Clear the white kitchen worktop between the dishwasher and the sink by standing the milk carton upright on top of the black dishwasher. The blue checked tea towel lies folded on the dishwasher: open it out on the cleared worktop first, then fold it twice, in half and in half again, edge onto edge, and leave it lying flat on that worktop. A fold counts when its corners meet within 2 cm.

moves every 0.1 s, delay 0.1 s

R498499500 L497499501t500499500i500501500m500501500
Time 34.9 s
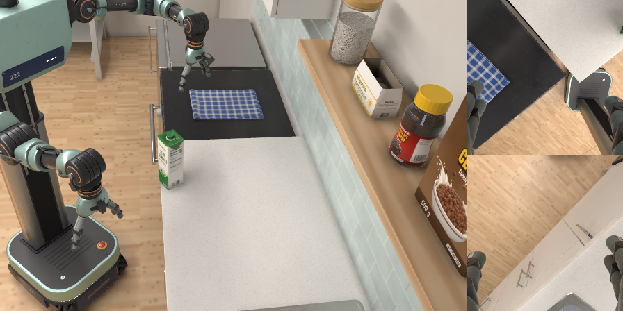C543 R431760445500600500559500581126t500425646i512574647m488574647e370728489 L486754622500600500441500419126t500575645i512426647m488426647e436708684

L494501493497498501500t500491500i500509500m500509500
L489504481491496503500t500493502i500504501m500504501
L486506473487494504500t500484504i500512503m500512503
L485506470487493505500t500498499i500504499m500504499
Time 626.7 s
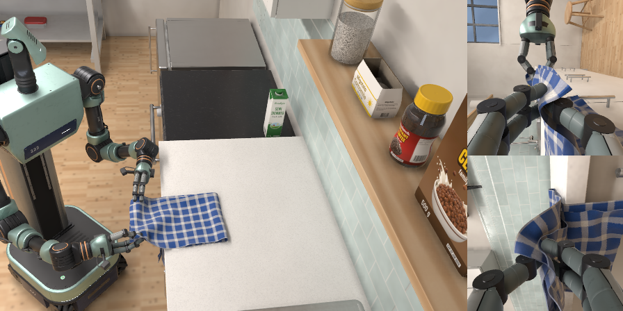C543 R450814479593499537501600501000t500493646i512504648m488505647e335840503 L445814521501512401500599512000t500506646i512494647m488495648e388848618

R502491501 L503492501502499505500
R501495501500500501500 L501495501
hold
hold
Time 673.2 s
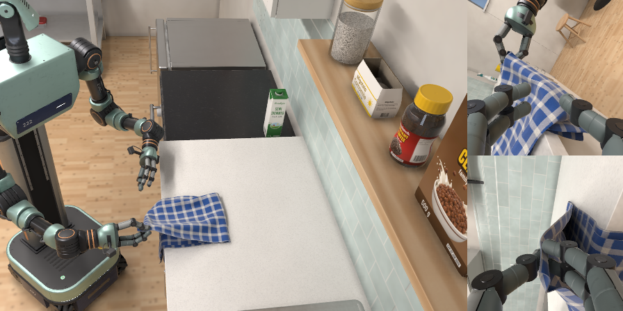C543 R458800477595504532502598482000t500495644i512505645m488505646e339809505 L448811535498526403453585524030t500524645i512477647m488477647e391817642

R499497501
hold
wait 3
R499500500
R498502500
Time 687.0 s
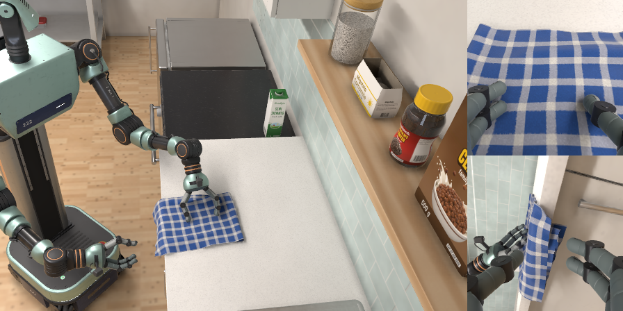C543 R448825472594512531498595470047t500468646i512531646m488531647e330812504 L502818509526570434405508472084t500551646i512450647m488450646e425798594

R524501506485500492500 Lm500500501
R520501505489501494500
R517500505493500496500
R515499504496500498500
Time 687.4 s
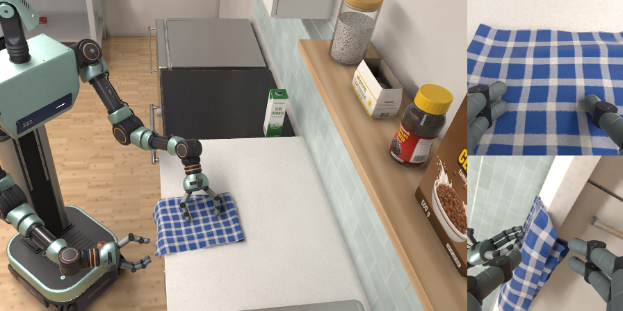C543 R458826475595508529507588452049t500466646i512533646m488532647e339810506 L502818509526570434405509471084t500551645i512450647m488450647e425798594

R513499502
R513499502
R512499503
R509499503 Lt500499501m500500499
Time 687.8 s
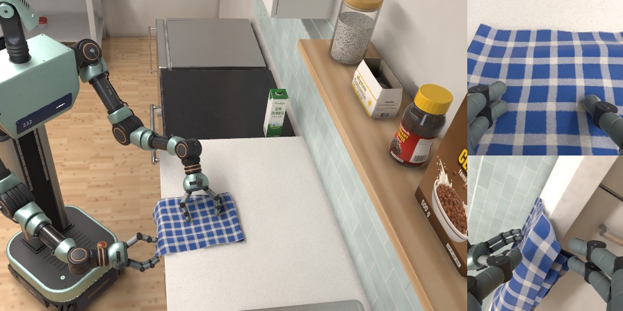C543 R464826475596507529508586450049t500466646i512533646m488532647e345807506 L502818509527570434405509471084t500551645i512450647m488450647e425798594

R505499502
R503497501
R500496500
R499493500
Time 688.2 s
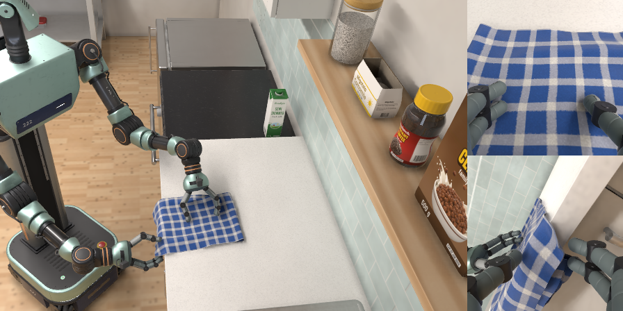C543 R467825476596507529508586450049t500466646i512533646m488532647e347806506 L502818510526570434405509471084t500551646i512450647m488450646e425798594

R499491501
R500490501
R500490501
R499490500 Lm500500501
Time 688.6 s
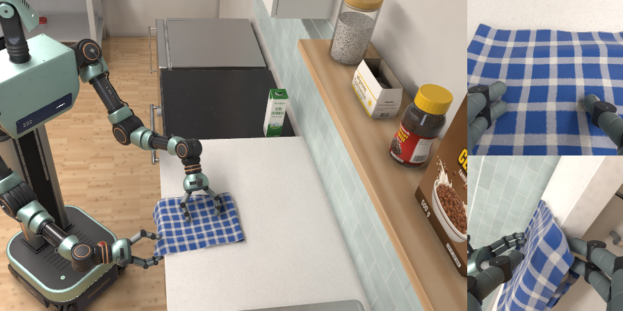C543 R467822476596508528508586450049t500466646i512533646m488532647e347806506 L502818510526570434405508471084t500551646i512450647m488450646e425798594

R498490500 Lt500499500
R498491500
R498492501
R498494501
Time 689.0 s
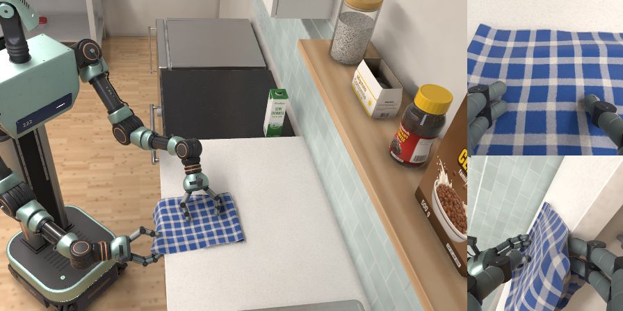C543 R466818476596508528508586450049t500466646i512533646m488533647e346807506 L502818510526570434405509471084t500551646i512450647m488450647e425798594

R498495500
hold
Lt500500499
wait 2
R499500501t500502500i500499500m500498500 Lm500499500
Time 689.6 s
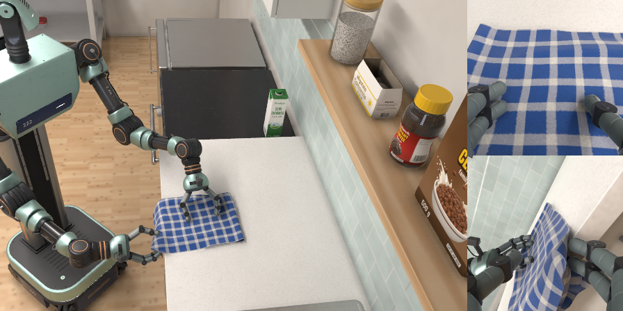C543 R466817476596507528508586450049t500466646i512533646m488533647e346807506 L502818509526570434405509471084t500551645i512450647m488450647e425798594

R498501500t500507498i500495499m500495499 Lm500499499
R499501499t500505500i500495500m500495500
R500502499t500504500m500495500 Lt500499501
R500502499t500503501i500496501m500496501
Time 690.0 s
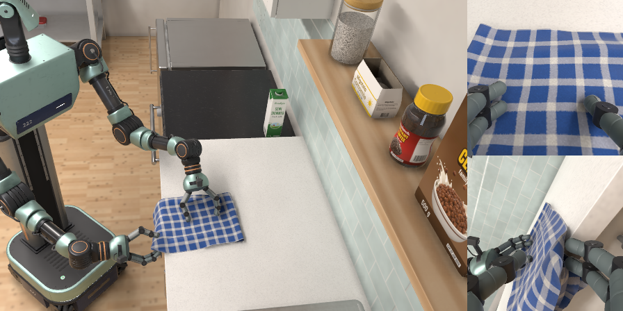C543 R465818475596507529508586450040t500471645i512529646m488529646e345807506 L502818509526570434405509471084t500551645i512450647m488450646e425798594

R499501499t500504500i500496500m500495500
R499501499t500504500i500495500m500495500
R500502499t500505500i500495500m500494500
R500502499t500504500i500495500m500495500 Lm500500501
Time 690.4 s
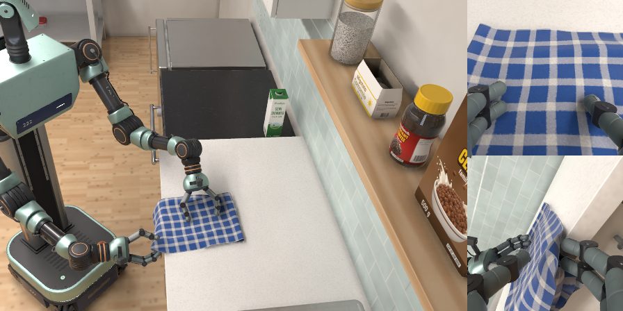C543 R465819475596507529508586450032t500475645i512525646m488523647e346807506 L502818509526570434405509471084t500551646i512450647m488450646e425798594

R500501499t500504500i500495500m500495500
R500501499t500504500i500495500m500496500
R500502499t500504500i500495500m500495500
R500502499t500504500i500495500m500495500
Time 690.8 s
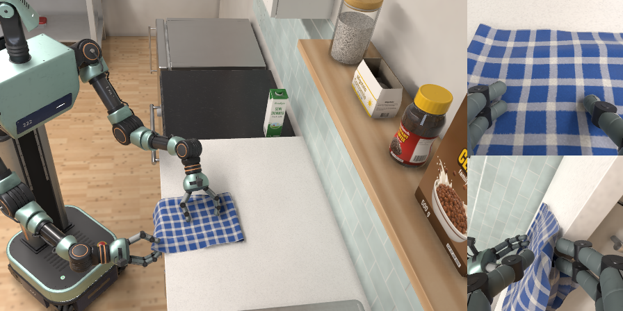C543 R466820474596507529508586450021t500480645i512519647m488518647e346806505 L502818510526570434405509471084t500551646i512450647m488450647e425798594

R500502499t500504500i500495500m500495500
R499502499t500504500i500495500m500495500
R499502499t500504500i500495500m500495500
R500502499t500504500i500495500m500494500
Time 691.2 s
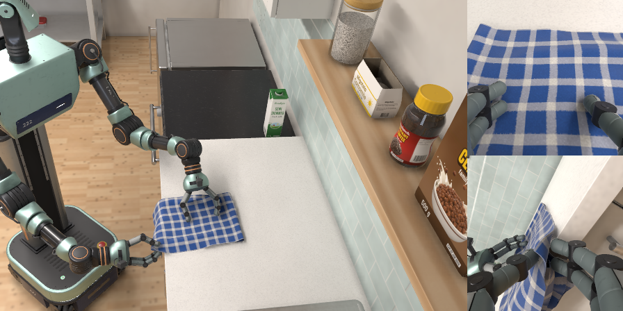C543 R466821473596507529508586450011t500485645i512513647m488512647e346806504 L502818510526570434405509471084t500551646i512450647m488450647e425798594

Rt500504500i500495500m500494500
R500500500t500504500i500495500m500494500
Rt500504500i500495500m500494500
Rt500504500i500495500m500494499
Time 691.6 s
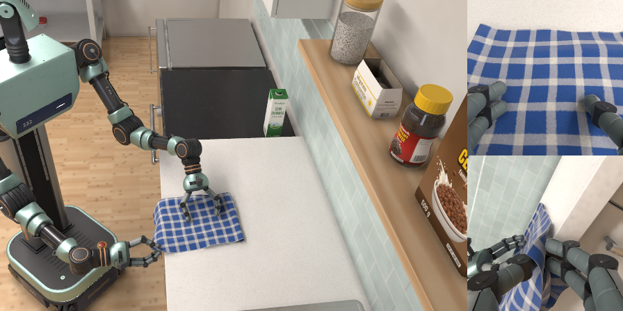C543 R466822473596507529508586450000t500490645i512508647m488506647e347805504 L502818510526570434405509471084t500551646i512450647m488450647e425798594

Rt500505500i500495500m500495499
Rt500505500i500494499
Rt500503499i500497499 Lm500500499
Rt500510495i500491496m500490496
Rt500516492i500486493m500485493
Rt500519490i500484492m500483492
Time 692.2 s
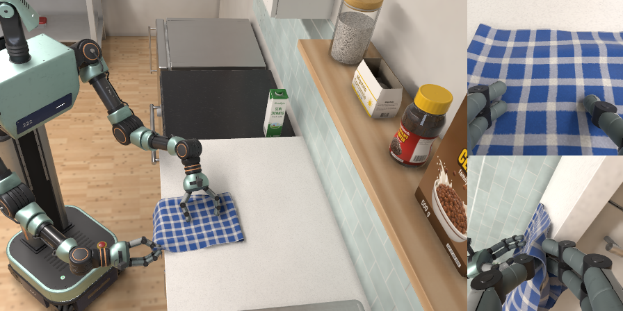C543 R466822473596507528508586450000t500492646i512504647m488504648e347805504 L502818509526570434405509471084t500551646i512450647m488450646e425798594

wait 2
Lm500500501
hold
R499497501501500500500
R499494502503500501500
R499491502504500501500
R498489503504500501500
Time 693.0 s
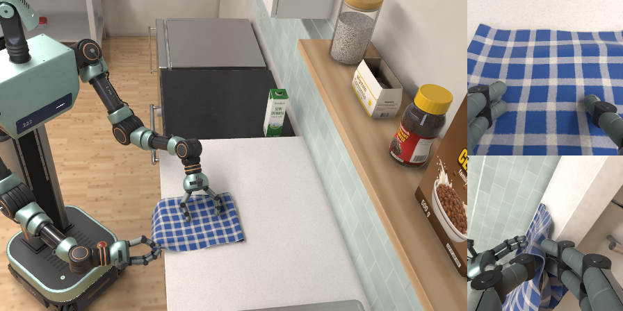C543 R466820473596507529507588453000t500492646i512504647m488504648e347806504 L502818510526570434405509471084t500551646i512450647m488450647e425798594

R498488503505500502500
R499488503506499502500
R499487504506499502500
R499487504505500501500
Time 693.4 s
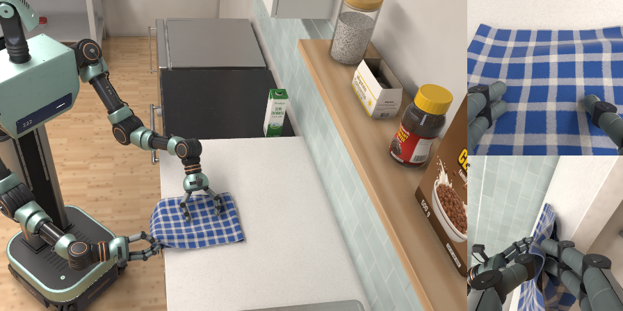C543 R465816474595508530505592460000t500492646i512504647m488504648e346806505 L502818510526570434405509471084t500551646i512450647m488450647e425798594

R499488505505500501500
R500487505505499501500
R500488505505499501500
R500488505506500501500
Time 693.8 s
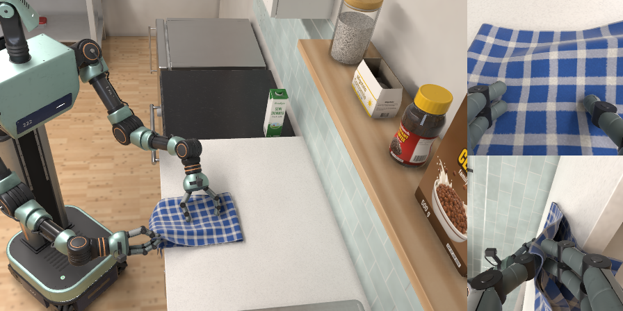C543 R465810476595507531504594467000t500492646i512504647m488504648e346807505 L502818510526570434405509471084t500551646i512450647m488450647e425798594

R500488505506500501500
R500488505505500501500
R500488505504500500500
R500489506504500500500
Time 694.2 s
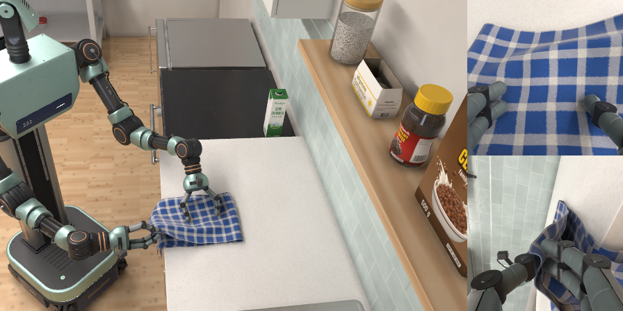C543 R465805478595506531502597475000t500492646i512504647m488504648e346807507 L502818510526570434405509471084t500551646i512450647m488450647e425798594

R500488506505500500500 Lm500499500
R500489505504500500500
R500491503502500500500
R499494502502500501500 Lt500499500
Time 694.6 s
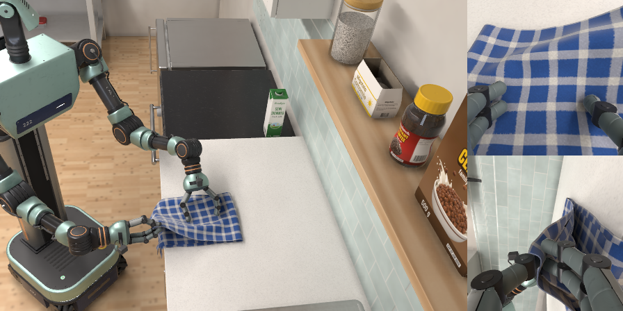C543 R466801480595504532502598481000t500492646i512504647m488504648e346807508 L502818510526570434405509471084t500551646i512450647m488450647e425798594

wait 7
Lm500499500
Lm500499499
hold
R499501500
R498504500500500501500
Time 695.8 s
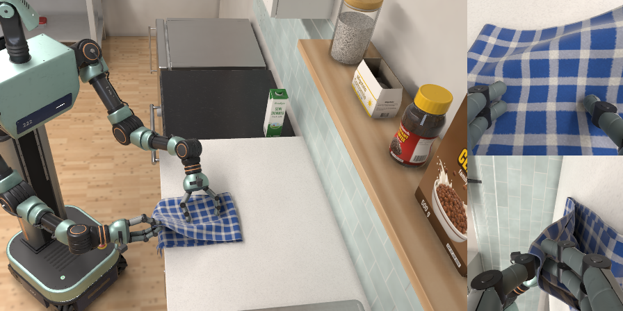C543 R466800481595504532501598483000t500492646i512504647m488504648e346808508 L502818509526570434405509471084t500551645i512450647m488450646e425798594

R497507500501500502500
R496509500501500502500
R496511499500500503500 Lm500500501
R496511499500500503500
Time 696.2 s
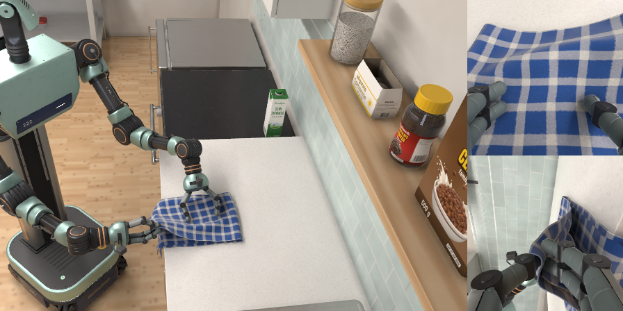C543 R465803480595506532499599484000t500492646i512504647m488503648e345808508 L502818509526570434405508471084t500551645i512450647m488450646e425798594

R497511499501500503500
R497512500502500503500
R497512500501500503500
R498512500501500503500 Lt500500499
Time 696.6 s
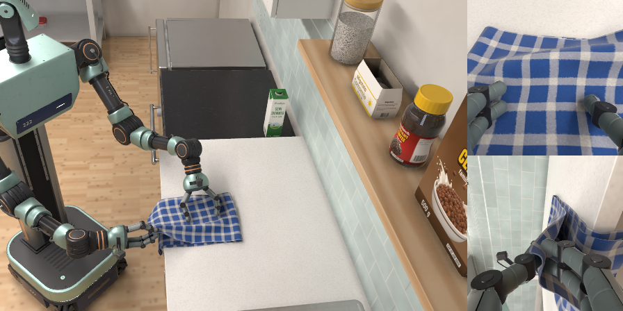C543 R463809480594510532495599485000t500492646i512504647m488503648e344808508 L502818509526570434405509471084t500551645i512450647m488450647e425798594

R498512499502500503500 Lt500500499
R498512499502501503500 Lt501500500
R498511500503501503500
R499510501504500503500
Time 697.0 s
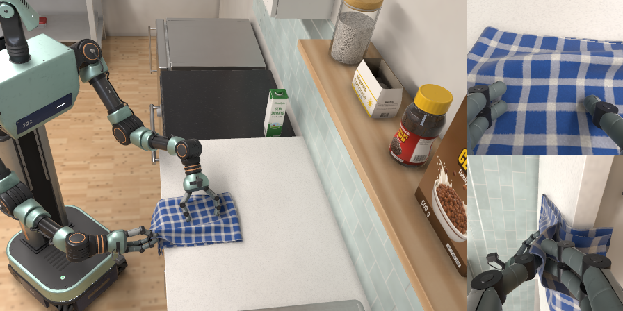C543 R463814479594513532490599487000t500492646i512504647m488503648e343809508 L502818509526570434405509471084t500551645i512450647m488450647e425798594

R499508501503500502500
R499505500m500484492
hold
Lt500499501
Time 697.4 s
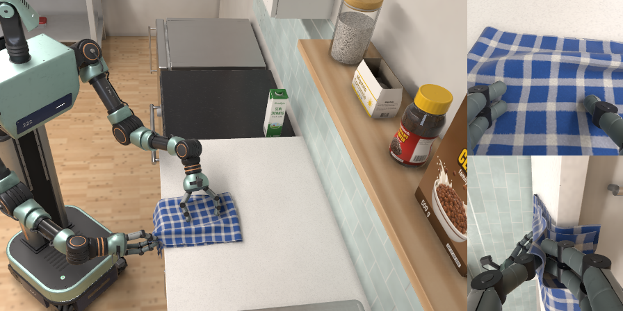C543 R462818479594515532487599492000t500492646i512504647m488503648e343809508 L502818509526570434405509471084t500551645i512450647m488450647e425798594

R500499501501500500500
hold
hold
hold
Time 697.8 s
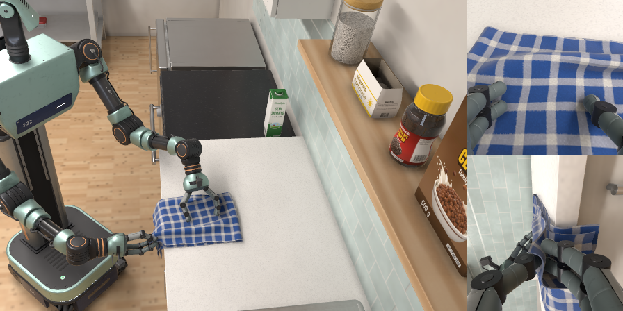C543 R462819479594514532487599493000t500492646i512504647m488503648e343809508 L502818510526570434405509471084t500551646i512450647m488450647e425798594

hold
hold
hold
L499498501
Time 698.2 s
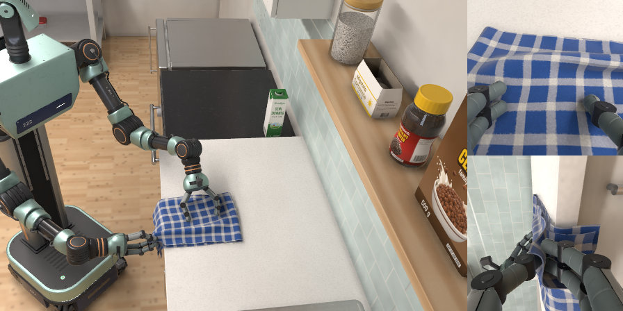C543 R462819479594514532487599493000t500492646i512504647m488503648e343809508 L502818510526570434405509471084t500551646i512450647m488450647e425798594

L499493501
L499486500
L498479499t500501500
L495479496502501500500
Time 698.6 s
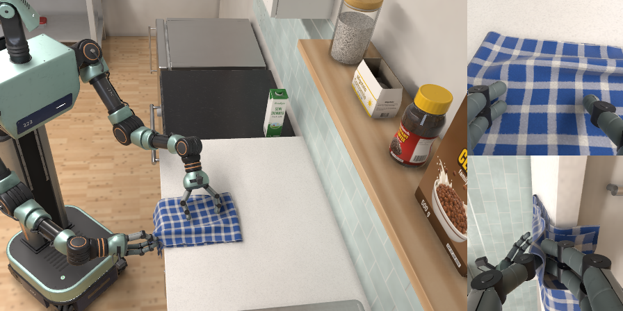C543 R463819479594514532487599493000t500492646i512504647m488503648e343809508 L502814509526570434405509471083t500550646i512450647m488450647e425798594

L493482491504501501500
L490488484507501503500
L488493480509502503500
R499499500 L486494478510503503500
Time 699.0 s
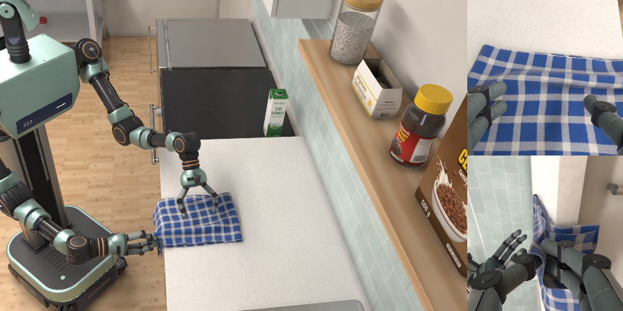C543 R463819479594514532487599493000t500492646i512504647m488503648e343809508 L498808504523576439404508474084t500551646i512450647m488450647e426793587

L486494477510503504500
L487497477509501503500
L489501479508500502500
L490503480507500502500
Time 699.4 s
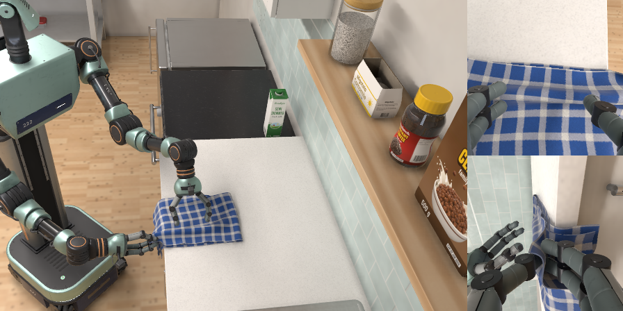C543 R463819479594514532487599493000t500492646i512504647m488503648e343809508 L493807494518585451403507478084t500551646i512450647m488450647e427783576

L492505482506500502500
L493507485504500501500
L495508490502500501500
L496508496
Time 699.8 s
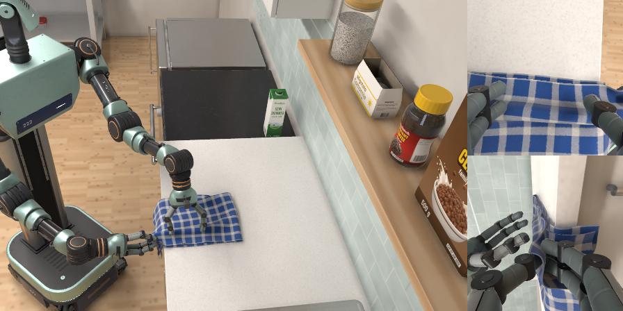C543 R462819479594514532487599493000t500492646i512504647m488503648e343809508 L490811486515589458403507478084t500551646i512450647m488450647e427773570

L498509500500500500500
L499510502
L499510502
L499508502
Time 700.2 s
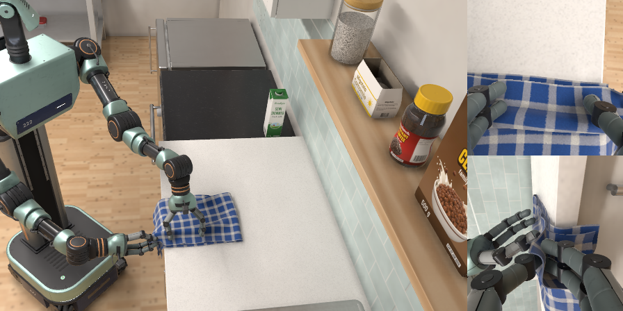C543 R462819479594514532487599493000t500492646i512504647m488503648e343809508 L489815486515590458403506478084t500551646i512450647m488450647e427772569

L499504502
L499501503
L499500505
L498499508
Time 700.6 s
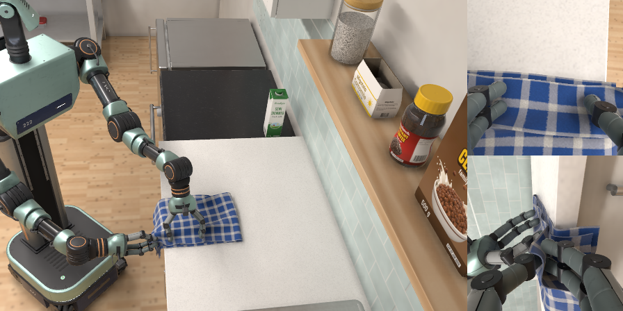C543 R462819479594514532487599493000t500492646i512504647m488503648e343809508 L489817486515590458403506478085t500552646i512450647m488450647e427773569

L498499510t500499499
L497500511
L497499512
L497499512
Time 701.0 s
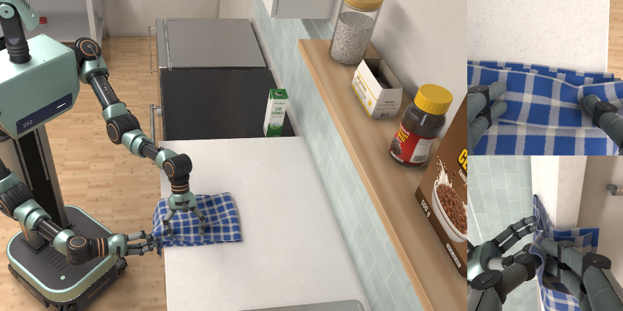C543 R463819479594514532487599493000t500492646i512504647m488503648e343809508 L488817490515590458403506478084t500551645i512450647m488450647e425778571

L498499511
L498499510
L497499511
L498499511t500500501
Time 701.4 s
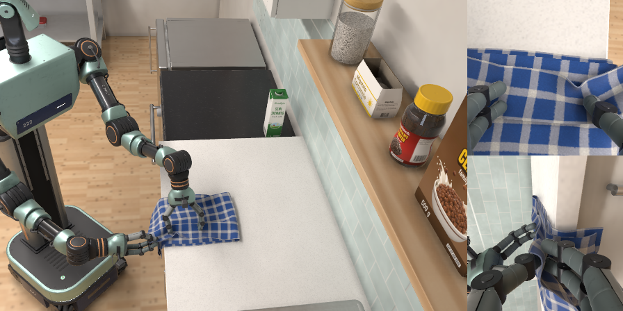C543 R463819479594514532487599493000t500492646i512504647m488503648e343809508 L488817495515589458403506478084t500551645i512450647m488450647e424782574

L498499512
L498499511
L498499510
L498500509t500499500
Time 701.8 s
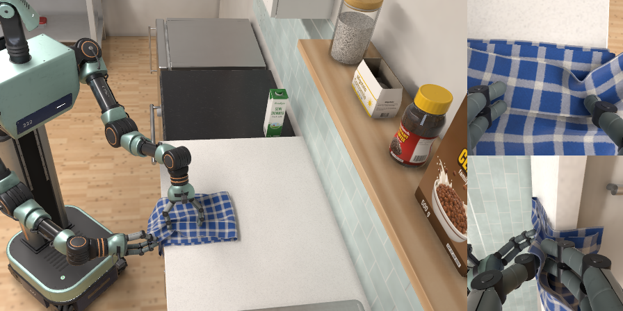C543 R463819479594514532487599493000t500492646i512504647m488503648e343809508 L487817499515589458403506478085t500552646i512450647m488450647e422786576

L499499507
L500500505t500497500
Lt500496500
Lt500495500
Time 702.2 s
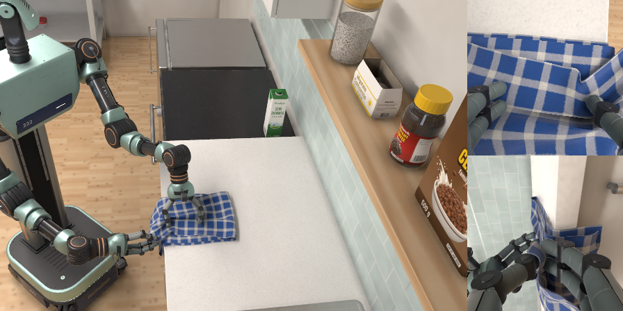C543 R463819479594515532487599493000t500492646i512504647m488503648e344809508 L487817500515589458403506478087t500554646i512450647m488450647e421788577

hold
Lt500494500
Lt500494500
Lt500494500
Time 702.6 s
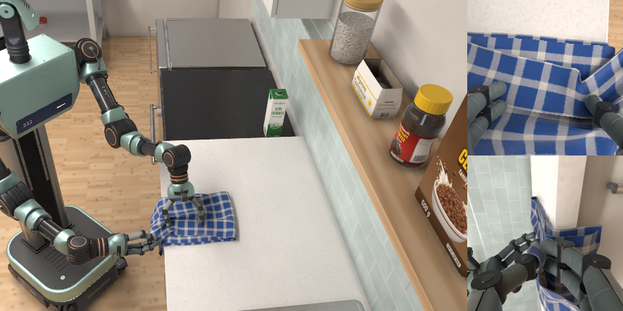C543 R463819480594515532487599493000t500492646i512504647m488503648e344809508 L487817500515589458403506478086t500553645i512450647m488450647e421788577

Lt500493500
hold
hold
Lt500493500
L500499503
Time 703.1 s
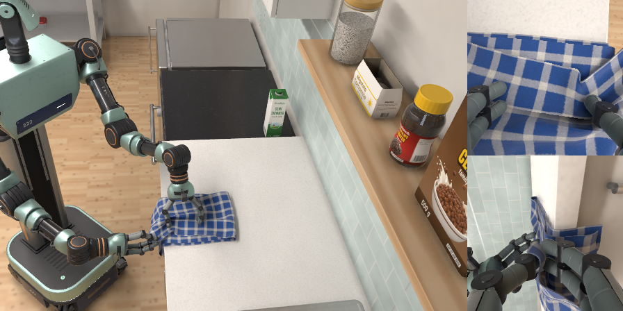C543 R463819480593515532487599493000t500492646i512504647m488503648e344809508 L487817500515589458403506478085t500552645i512450647m488450647e421788577

L500497502
L500494502t500493500
L500490502
L500486503
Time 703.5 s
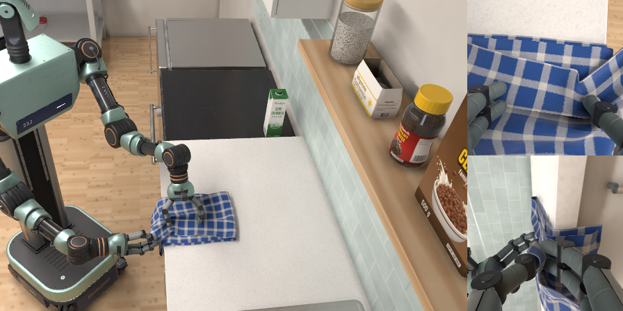C543 R463819480594515532487599493000t500492646i512504647m488503648e344809508 L487816500515589458403506478084t500551645i512450647m488450647e422787577

L500483505499501499500t500497500
L498480507497501499500t500504500
L497479510496501498500t500505500
L497481514495500498500
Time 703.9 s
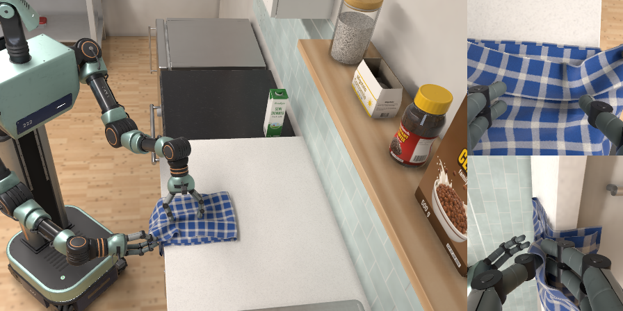C543 R462819479594514532487599493000t500492646i512504647m488503648e343809508 L487809502516588456403507478079t500546645i512450647m488450647e422787577

L497484520494500498500
L496488525494501498500t500501500
L495491529494501498500
L495493531493500498500
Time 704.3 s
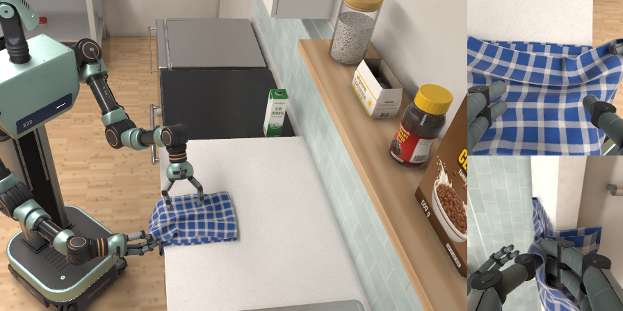C543 R462819479594514532487599493000t500492646i512504647m488503648e343809508 L486802510518584449403508478083t500550645i512450647m488450647e421794583

L495495529493501498500
L496496525494501499500
L497496518496500499500
L498497511
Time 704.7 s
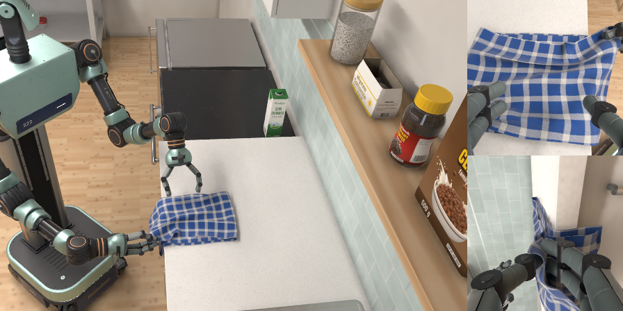C543 R462819479594514532487599493000t500492646i512504647m488503648e343809508 L484800522520578440403509478084t500551645i512450647m488450647e420802595

L499498504499500500500
L499500501
L499500501
hold
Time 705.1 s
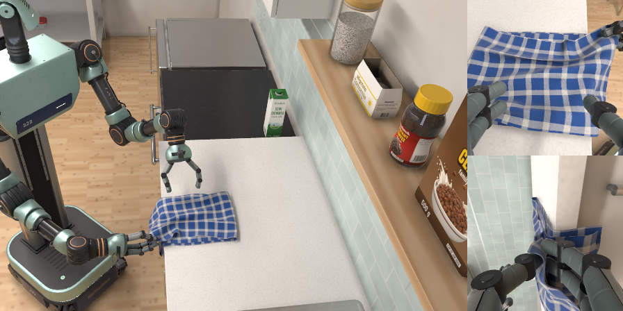C543 R463819479594514532487599493000t500492646i512504647m488503648e343809508 L484800525521576439403509478084t500551645i512450647m488450647e420803598

hold
L500501498502500501500
L501505495504500501500
L502510490507500502500
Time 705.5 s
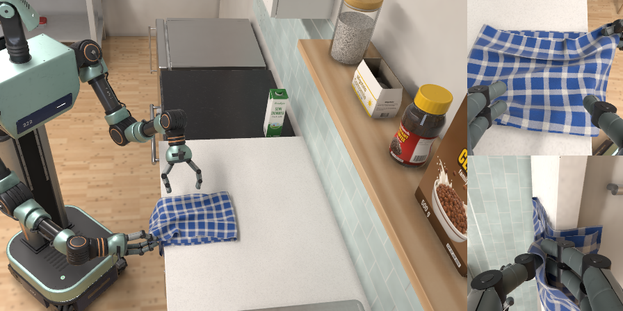C543 R463818479594514532487599493000t500492646i512504647m488503648e343809508 L484800524520578440403508478084t500551645i512450647m488450647e421803597

L502514486510499503500
L503515486511499503500
L502515487510499503500
L501513490508499503500
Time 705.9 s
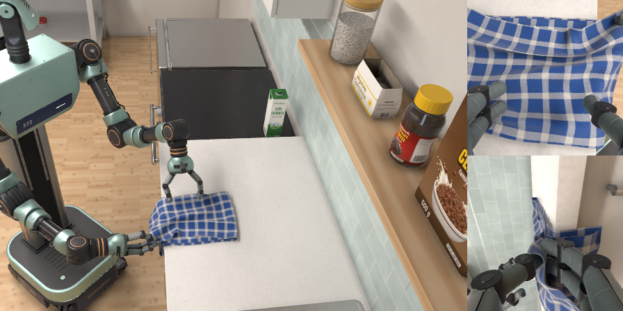C543 R463819479594514532487599493000t500492646i512504647m488503648e343809508 L485807519517586453403507478084t500551645i512450647m488450647e421798589

L501512493505500502500
L500511497502500500500
L500510499
L499509499
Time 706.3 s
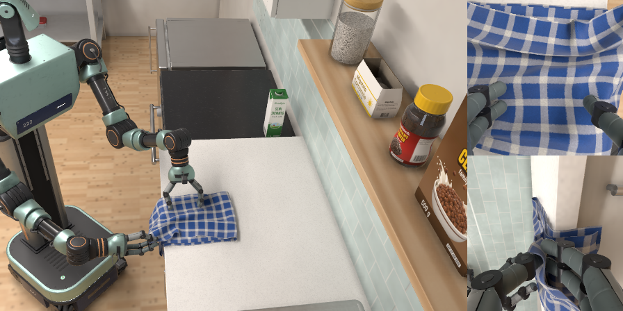C543 R463819479594514532487599493000t500492646i512504647m488503648e343809508 L486813516515590459403506478084t500551645i512450647m488450647e421795585

L499509499
L499508499
L500504500
L499501502
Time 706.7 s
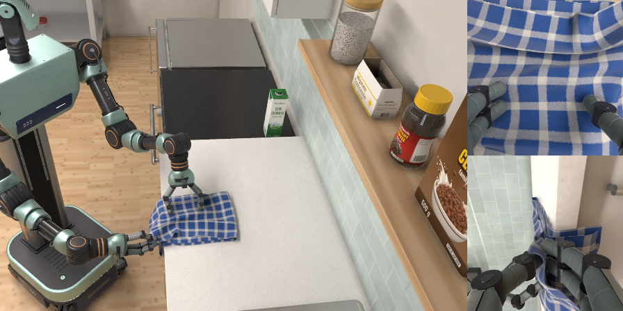C543 R462819479594514532487599493000t500492646i512504647m488503648e343809508 L486817515515590459403506478084t500551645i512450647m488450647e420796585

L499499503500501500500
L499498504500503500500
L499498505500504500500
L498499507500504500500
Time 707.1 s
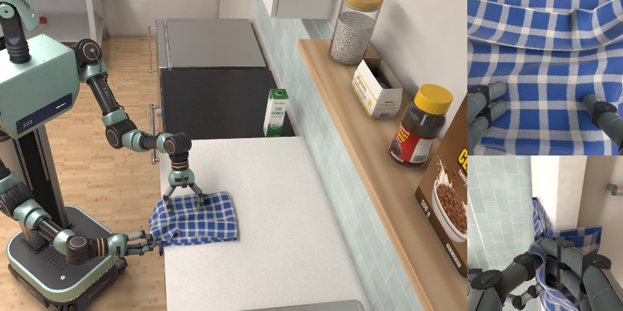C543 R462819479594514532487599493000t500492646i512504647m488503648e343809508 L486817516514590458402506481084t500551645i512450647m488450647e420796586

L498499507500503500500
L499499506500503500500
L498499505500504500500
L498499505500503500500
